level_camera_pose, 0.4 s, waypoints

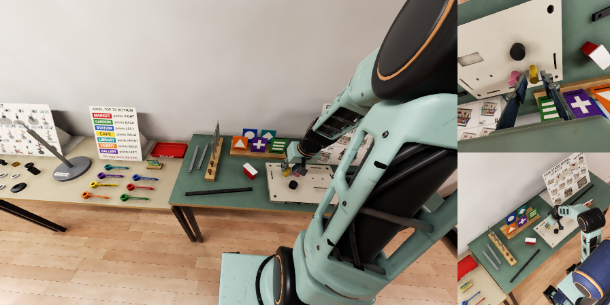R 271 538 428, 2 96 29, -100 1 6, 37. Base. Camera 618, 0 72 70, 100 0 0
R568634357502596529400501506037 B500500500

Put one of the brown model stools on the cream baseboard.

R568630357502596530400501506037
